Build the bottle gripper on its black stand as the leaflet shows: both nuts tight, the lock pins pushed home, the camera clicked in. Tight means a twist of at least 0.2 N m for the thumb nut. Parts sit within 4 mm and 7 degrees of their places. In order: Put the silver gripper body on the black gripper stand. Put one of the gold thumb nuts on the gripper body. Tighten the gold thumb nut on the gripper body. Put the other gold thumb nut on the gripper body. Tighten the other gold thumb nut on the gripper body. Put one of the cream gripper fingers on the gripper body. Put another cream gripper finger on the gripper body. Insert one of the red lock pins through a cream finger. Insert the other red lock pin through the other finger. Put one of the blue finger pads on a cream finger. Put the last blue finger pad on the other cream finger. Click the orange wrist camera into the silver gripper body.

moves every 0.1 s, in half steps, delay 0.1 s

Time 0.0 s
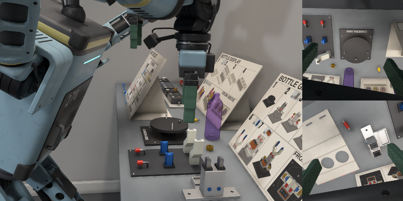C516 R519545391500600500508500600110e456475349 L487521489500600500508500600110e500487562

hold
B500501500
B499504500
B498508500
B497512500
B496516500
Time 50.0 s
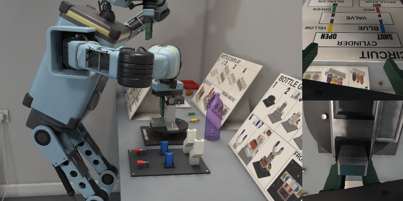C516 R517589512500600500408500462023e490531440 L497521587500600500508500600110e510487661

R501500498500518500500
R501500498500522500500
R501500498497522501500
hold
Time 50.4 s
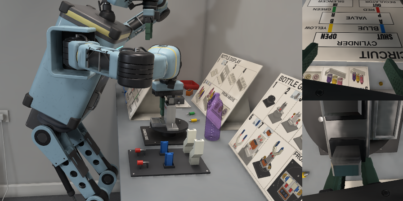C516 R517589512500600500404500473023e490532440 L497521587500600500508500600110e510487661

R501500498500506500500
hold
hold
R501500498500510500500
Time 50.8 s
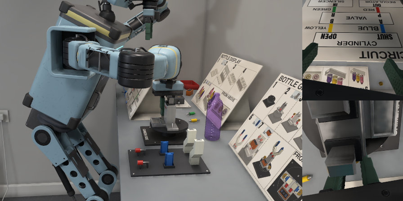C516 R517589512500600500403500477023e490532440 L497521587500600500508500600110e510487661

R500500500500518500500
R502500501500522500500
R502500501500520500500
R500500500500514500500
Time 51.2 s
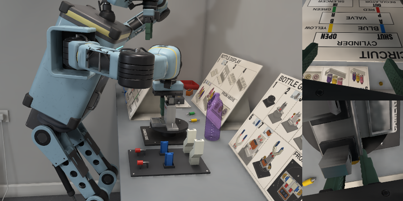C516 R517589512500600500401500488023e490532440 L497521587500600500508500600110e510487661

hold
hold
hold
R500500500500502500514 L517510512500498500460
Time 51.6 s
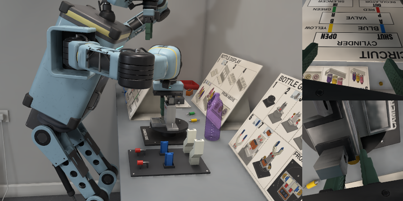C516 R517589512500600500400500492023e490532440 L497522587500600500508500600110e510487661

R500498500500502500511 L535522527498494499460
R502482501 L556530546494490500460
R502464501e500476500 L568534558492488499460
R497450501 L578540566492486499468
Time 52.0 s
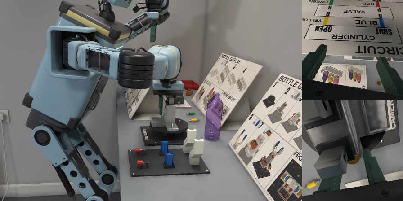C516 R517587512500600500400500493034e490531440 L504525592500600498504502600076e510493668

R490442499503500499500 L580542567492484497500
R479430494506500496500 L582544568490482499500
R469420487510500497500 L582546568490482499500e466552558
R461420478508500501500 L582548568492482499500e468544548
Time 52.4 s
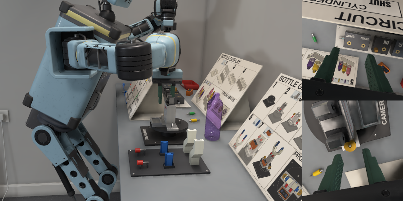C516 R515575512502600502400502493034e488525438 L522534607501600491493509599044e505506682

R460428469507500505500 L583546564494482500500e475538535
R470446472504498506500 L583548559494480500500e483534524
R481464481 L582548557496480501500e489530517
R491480490501500503500 L585550558497480501500e497526508
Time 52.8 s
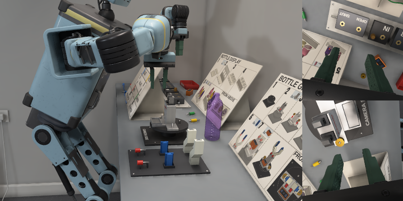C516 R507559507500600508400501493034e478519432 L540545620502599486479514597044e500515691

L585552558499480502500e504522499
L587554554501478503500
L586558550503478503500
L586566544508476503500
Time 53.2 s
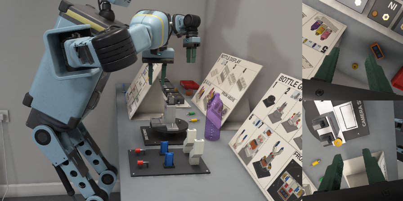C516 R506557505499600508400500493034e477518431 L560558634501599485462514591044e502521690

L584564539512476502500
L583570536514476503500
L582572532516478504500e549514445
L567572522514482503500e541514451
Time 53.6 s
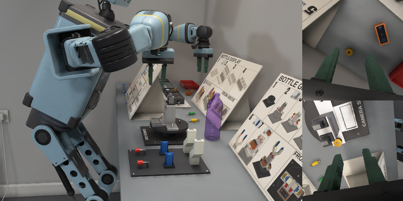C516 R506557505499600508400500493034e477518431 L578573643500600494446505584044e511525681

L545566510511488500500
L522558504
L509544499
L503526499501498498500
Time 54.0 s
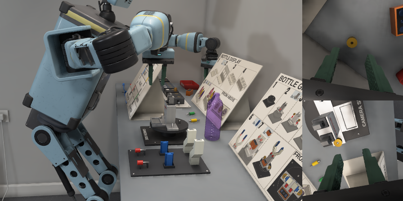C516 R506557505499600508400500493034e477519431 L586585646499600500440499580044e515529676

hold
hold
hold
L503520503
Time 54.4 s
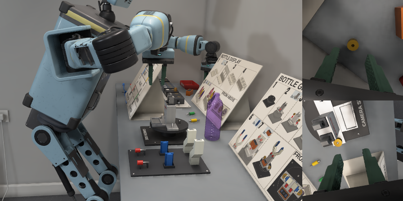C516 R506557505499600508400500493034e477519431 L586589646500600500439499580044e515530676

L508542507
L507552505
L504548501
L501544498500502500500
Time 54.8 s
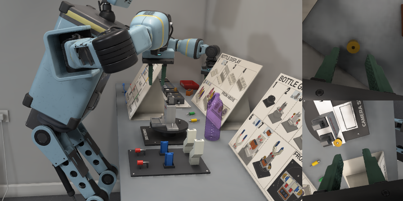C516 R506557505499600508400500493034e477519431 L587597647499600500439499579044e516535674

L501538498
L500522500
hold
hold
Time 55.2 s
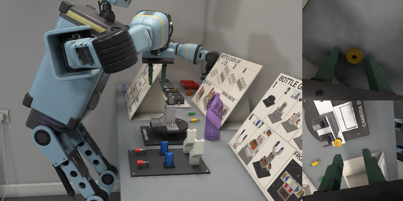C516 R506557505499600508400500493034e477519431 L588603646499600500440499580044e516537673

hold
L500500500500500500460
L500500500500500500460
L500500500500500500461
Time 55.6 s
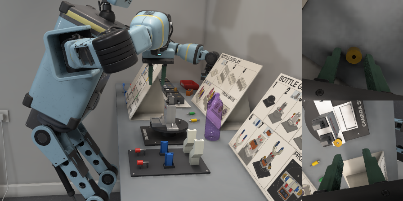C516 R506557505499600508400500493034e477519431 L587603646499600500440499580024e516537674

hold
hold
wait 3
L500480500e499484502
L496456501
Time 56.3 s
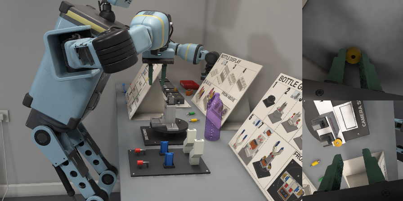C516 R506557505499600508400500493034e477519431 L587602646499600500440499580023e516536674

L486430503503500499500
L471420504505502498500
L458410500508518494500
L446408489511536493500e467454539
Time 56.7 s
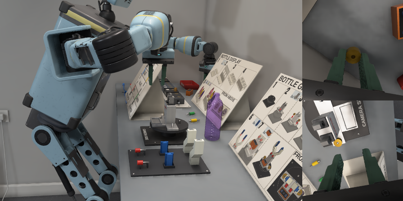C516 R506557505499600508400500493034e477519431 L582585647502600504444498583023e512529680

L441412475514552497500
L440420459515562501500
L447432441513568505500
L457440425511572506500
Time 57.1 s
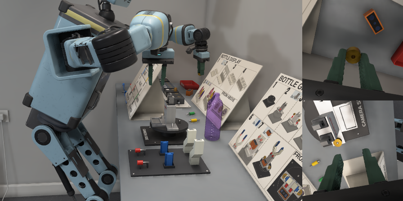C516 R506557505499600508400500493034e477518431 L569568639508599512485490598023e508521684

L464450411508570507500e525470466
L471456403506566508500e531470456
L478462396503562510500e537476445
L482466391500560511500e541478434
